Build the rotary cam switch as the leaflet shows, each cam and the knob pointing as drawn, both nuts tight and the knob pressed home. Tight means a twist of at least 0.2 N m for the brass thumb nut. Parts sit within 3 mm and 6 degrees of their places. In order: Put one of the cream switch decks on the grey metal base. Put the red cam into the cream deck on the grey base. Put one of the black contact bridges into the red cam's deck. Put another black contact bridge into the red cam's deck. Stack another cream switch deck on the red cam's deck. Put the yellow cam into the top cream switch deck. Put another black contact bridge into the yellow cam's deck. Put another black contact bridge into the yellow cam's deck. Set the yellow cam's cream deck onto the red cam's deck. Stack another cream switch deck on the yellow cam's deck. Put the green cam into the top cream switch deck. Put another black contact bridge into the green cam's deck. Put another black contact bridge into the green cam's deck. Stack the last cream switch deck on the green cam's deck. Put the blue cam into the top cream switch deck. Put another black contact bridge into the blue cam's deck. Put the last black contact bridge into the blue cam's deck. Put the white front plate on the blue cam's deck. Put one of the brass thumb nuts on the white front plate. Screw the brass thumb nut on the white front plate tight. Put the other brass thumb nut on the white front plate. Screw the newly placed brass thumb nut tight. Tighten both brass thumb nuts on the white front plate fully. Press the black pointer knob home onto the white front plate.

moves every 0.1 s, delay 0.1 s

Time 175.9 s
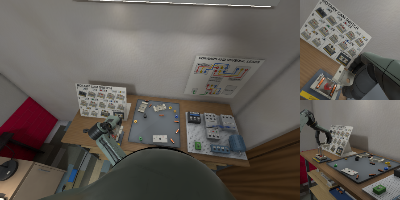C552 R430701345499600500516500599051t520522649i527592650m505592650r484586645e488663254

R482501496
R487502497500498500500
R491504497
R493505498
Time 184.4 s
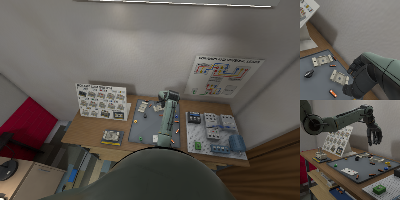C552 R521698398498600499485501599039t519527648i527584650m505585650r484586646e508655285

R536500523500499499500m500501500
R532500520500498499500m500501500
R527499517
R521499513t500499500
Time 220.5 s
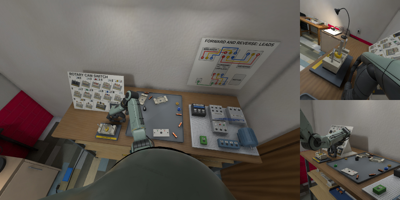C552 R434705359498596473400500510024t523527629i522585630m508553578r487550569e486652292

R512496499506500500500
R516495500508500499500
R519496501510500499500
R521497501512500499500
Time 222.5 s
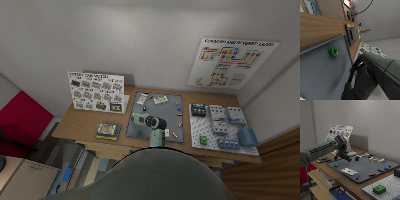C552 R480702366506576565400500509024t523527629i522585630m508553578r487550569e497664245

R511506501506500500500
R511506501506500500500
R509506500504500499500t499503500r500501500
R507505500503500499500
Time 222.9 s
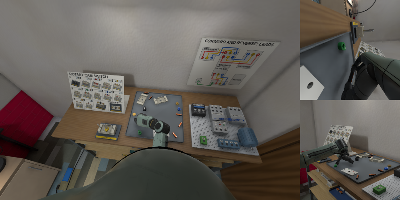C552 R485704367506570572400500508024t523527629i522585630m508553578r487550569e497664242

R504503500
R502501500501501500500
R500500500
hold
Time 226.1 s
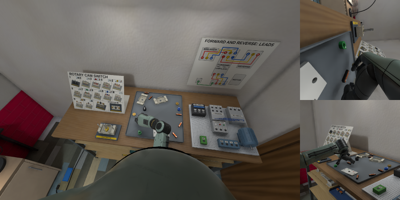C552 R486703367507571570401500510032t521521630i522590631m508553580r487551571e497664242

R500494500497508503500i500498500m500500507r500499507
R500497499496511505500t500501500r500500502
R500498499496513506500t500503499i501496499m500499499r500499499
R500498499495514507500t500502500i500498500m500500501r500500501
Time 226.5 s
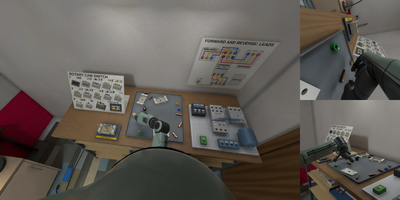C552 R487701367512576564403495524028t522524629i522588631m508552589r487549579e497664241

R501498500494515507500t500501499i500497499m500501500r500500501
R501498500495516507500t500504499i500495499m500500499r500500499
R501498499495516507500t500503500i500498500m500500501r500499500
R501498498494516507500t500502500i500499500m500499500r500500499
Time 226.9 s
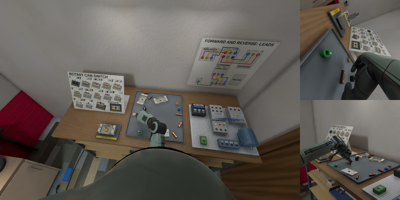C552 R487701366518582554412488547022t522527628i523584629m508553588r487549579e497664238

R501498499494516507500t500504500i500497500m500500498r500500498
R501498500495516507500t500501500i500499501m500500501r500500501
R501498500495516507500i500499500m500500501r500500501
R501498499494516507500t501503499i501496499m500500499r500501500
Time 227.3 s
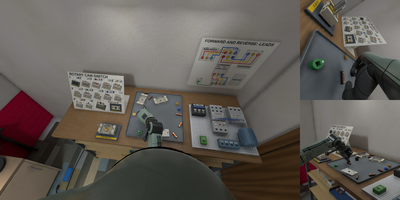C552 R488700365520589542429484568018t522530628i523582630m508552589r487548578e497664237

R501498499494516507500t500502500i500498500m500501500r500500501
R502500500495516507500t500501500i500499500
R502501501495516507500t500503500i500497500m500500499r500500498
R503502501494516507500t500502500i500499500m500500501r500500501
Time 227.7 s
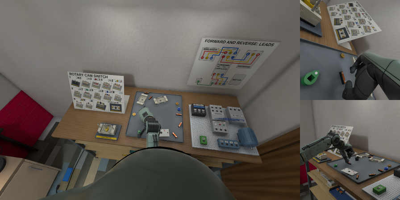C552 R489700364519594529449484585016t522531628i523580630m508553589r487548580e497664238

R503502501494516507500t500501500i500499500r500501500
R503503501494516507500t500504499i500496499m500500499r500500499
R503503501494516507500t500502501i500498501m500500501r500500501
R503503500494516507500t500501500i500499500m500499500r500499500
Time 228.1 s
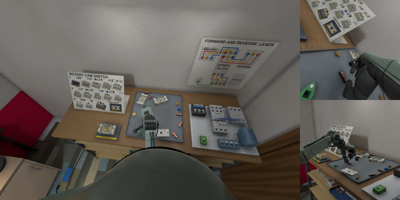C552 R490702364513598516474488596011t522535628i524577630m508553588r487549578e497664241

R503502500495516507500t500503499i500498499m500500498r500500499
R503502501495515507500t500501500i500499500m500500501r500500501
R503502500495514506500i500498500m500501500r500501500
R503502500495512505500i500500501m500500502r500500501
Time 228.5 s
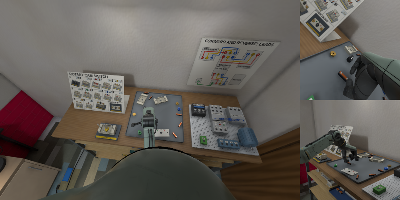C552 R492703364504600506498494600008t522537628i524575630m508552588r487548579e497664245

R502502501496509504500t500501500i500499500
R501501501498507503500t500504499i500496499m500500498r500500498
R501501500499504502500t500501500i500500501m500500501r500500501
R501500499499502500500i500501501m500500501r500500501
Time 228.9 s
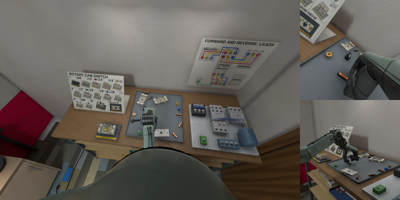C552 R492704364498600500512500599005t522539628i524573630m508552588r487549578e497664248

Rt500498501
R500500501500500500500i500501500
R500500501
R500500500
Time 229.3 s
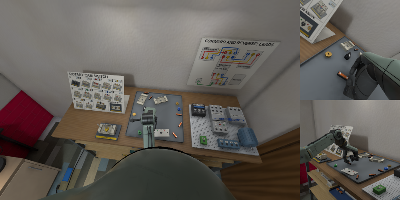C552 R492704364499600500513500599008t522537629i524575631m508552590r487549580e497664248

R500502500500501500500
R499504501500502500500
R499506501500502500500
R499507501500503500500
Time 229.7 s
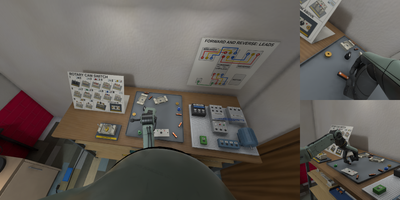C552 R492706364499600500515500599008t522537629i524575631m508552590r487549580e497664249

R499508500
R499507500500502500500
R500506500
R500505500
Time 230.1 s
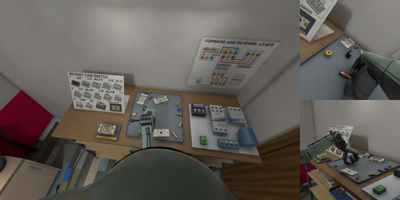C552 R492709364499600500518500598008t522537629i524575631m508552590r487549580e497664248

R500503500
R500502500
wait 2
Rt500502500i500499500
Rt500505500i500495500
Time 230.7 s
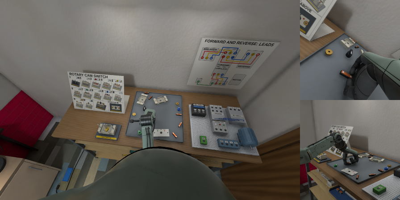C552 R492710364499600500519500598008t522537629i524575630m508552590r487549580e497664248

hold
Rt500504500
Ri501495501
Rt500502500
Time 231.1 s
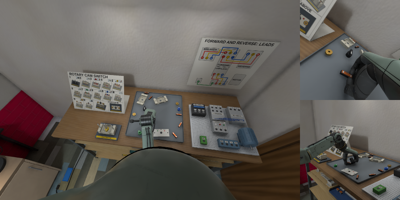C552 R492710364499600500519500598001t522542629i524571630m508552590r487549580e497664248

Rt500499499i500500499
Rt500501498i500499498m500500498r500500498
Rt500502498i500498498m500499496r500500496
Rt500503498i500497499
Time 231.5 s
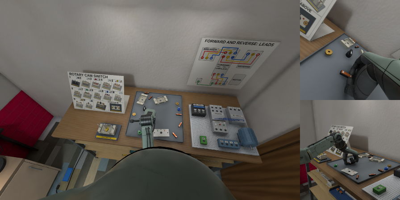C552 R492710364499600500519500598001t522542629i524570630m508552590r487549580e497664248

Rt500503499m500500496r500500496
Rm500500496r500500497
Rm500500496r500500497
Rm500500496r500501497
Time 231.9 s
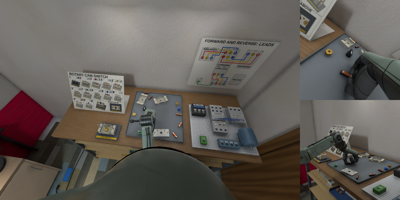C552 R492710364499600500518500598000t522543628i524569630m508552584r487549574e497664248

Rm500500496r500501497
Ri501497499r500501497
R500497500m500501498r500501498
R500493500
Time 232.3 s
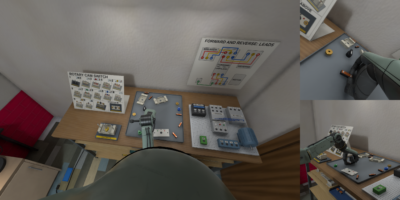C552 R492710364499600500518500598000t522543628i524569630m508552579r487550571e497664248

R500491500
R500491500
R500491501
R499492501
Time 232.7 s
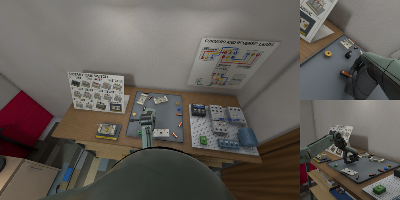C552 R492707364499600500518500598000t522543628i525569630m508553578r487550570e497664248

R497493500500497500500
R495493500500494500500
R491494499500491500500
R487494499500488500500
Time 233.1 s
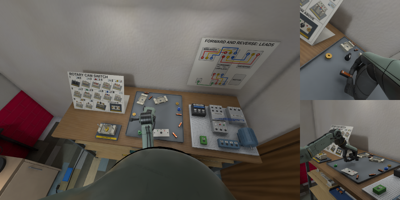C552 R490703364499600500512500599000t522543628i525569630m508553578r487550570e497664249

R482493499500485500500
R480493499500483501500
R479493499500482501500
R478492499500481500500
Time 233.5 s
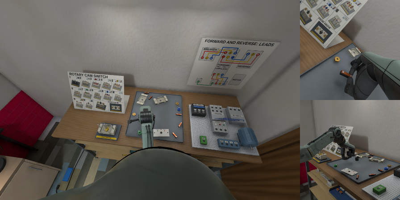C552 R483700364499600500492500600000t522543628i525569630m508553578r487550570e497664250

R478491499499481500500
R478492499499481501500
R478492499500481501500
R478493499500481501500
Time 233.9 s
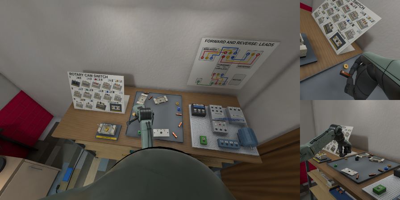C552 R473697363499600499464501593000t522543628i525569630m508553578r487550570e496664254

R478493499500481501500
R478495499500481501500t501502500i500497499m500501499
R477497499500481501500
R477499499499481501500
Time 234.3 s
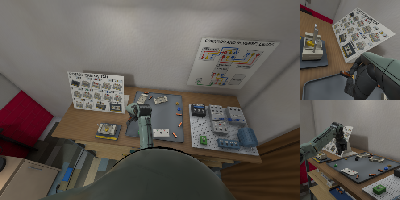C552 R463694363499600500438500579000t522543628i525569630m508553578r487550570e495663260

R476499499500481501500
R476500499500481501500
R476499499500481501500
R475499498500481501500
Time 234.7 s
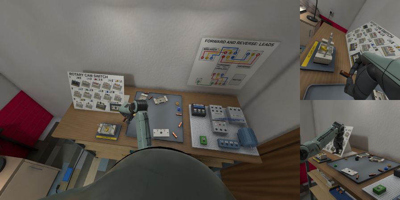C552 R452694362499600499418500557000t523542629i525569630m508554577r487550570e494662267

R476500498500482502500
R477500499500483502500
R480500498500485501500
R483500496500488501500
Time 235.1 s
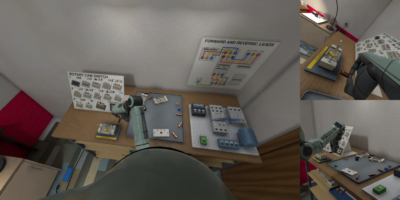C552 R440693361498600499404498529000t523542629i525569630m508554577r487550570e490659276

R486502493500493501500
R487503490
R487503487
R487503486
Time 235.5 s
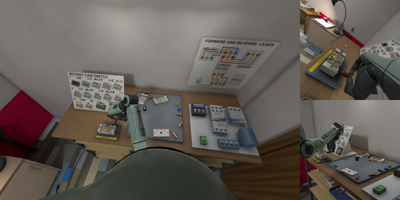C552 R434694358497600499402497520000t523542629i525569630m508554577r487550570e489659276

R490503489
R493503492
R497501496
hold
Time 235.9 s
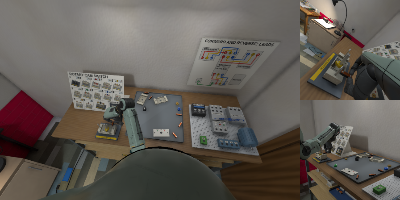C552 R430696354497600499402497520000t523542629i525569630m508554577r487550570e488660273

hold
R500501499501499499500
R499502499502499498500
R499502498502500499500
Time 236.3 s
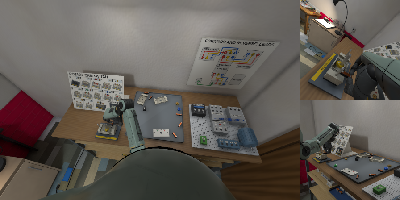C552 R429696353498600500402498520000t523542629i525569630m508554577r487550570e488660272

R500503497503500500500
R500504497503500500500
R500504497503500499500
R500502497
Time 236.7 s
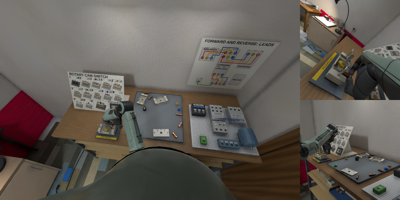C552 R429698352499600505402498520000t523542629i525569630m508554577r487550570e489661269

R499501498501500500500
R500501499
R500501499
hold
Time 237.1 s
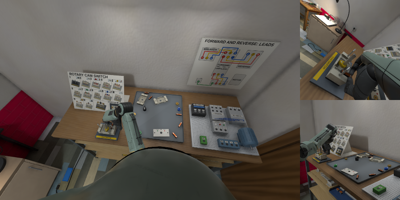C552 R429698352499600506402498520000t523542629i525569630m508554577r487550570e489661268

hold
hold
Rt500501500i500499500
Rt500499500i500501500
hold
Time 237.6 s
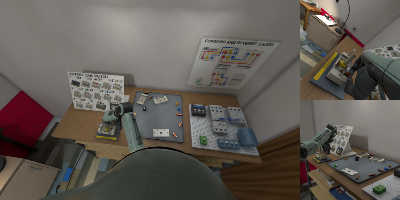C552 R429698351499600506402498519000t523542629i524569631m508554577r487550570e489661268

Rt500499500i500501500
Rt500499500i500501500
Rt500496500i499503500
Rt500492501i499506500m500499504r500499503
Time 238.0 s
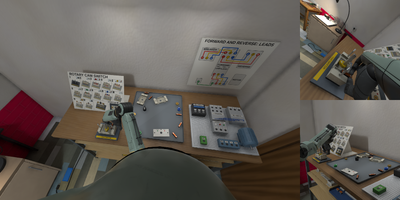C552 R429698351499600506402498519003t522541629i524571631m508554577r487550570e489661268

Rt500494500m500499507r500499506
Rm500499509r500499507
Rm500500507r500499506
Ri500501500m500500505r500499504
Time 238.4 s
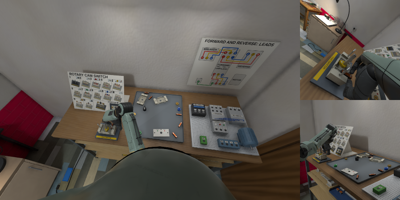C552 R429698351499600506402498519011t522535629i523576631m508552585r487549576e489661268

hold
hold
R501499502t500496500i499504500r500500501
R501499503500499500500t500497500i500502500m500500501
R501498505t500495500i499505500
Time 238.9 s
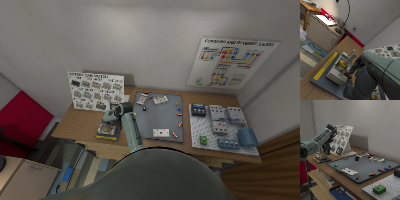C552 R429698352499600506402498519013t522534629i523578631m508553589r487548579e489661268

R501496507499498500500t500499500i500502500
R503493507498497500500t500496500i499505500
R506492506498496500500t500499500i500502500
R510493504498496499500t500495500i500504500
